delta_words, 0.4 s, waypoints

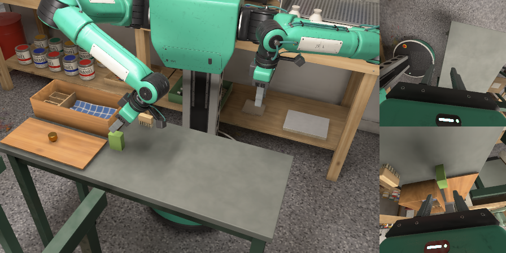R -213 725 904, -58 78 22, -36 -1 -93, 53. L 231 647 939, 0 100 -1, -37 -1 -93, 41. Base. Camera 831, 1 63 78, 100 -2 0

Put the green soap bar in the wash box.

R right 2 down 47 near 4 tipaway 2 ccw 1 tipleft 6 L left 1 B500500500
